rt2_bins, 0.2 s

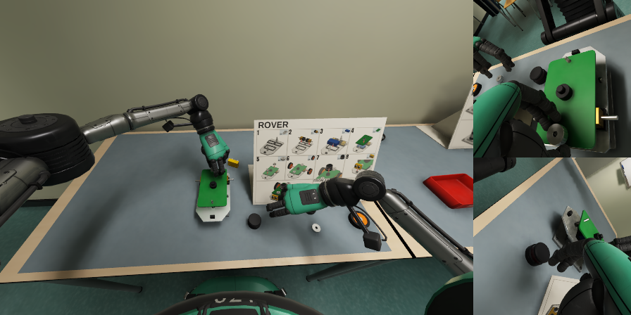R 319 -162 883, 27 6 -96, -6 100 5, 80, tips 15 -1 124, 24 94 125, 6 94 126, -10 40 66, -21 39 60. L 478 66 897, 1 0 -100, 85 53 0, 28, tips 18 -26 124, 24 -71 126, 6 -66 125, -11 -43 56, -22 -42 51. Base. Head -2 42. Camera 118 -2 1341, 68 -2 -73, -3 -100 0

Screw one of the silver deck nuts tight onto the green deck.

0 128 128 128 128 128 128 43 128 128 128 128 128 128 128 128 128 128 128 128 128 128 128 128 128 128 128 128 128 181 126 128 128 128 130 128 128 127 128 129 130 130 128 128 130 128 128 128 128 128
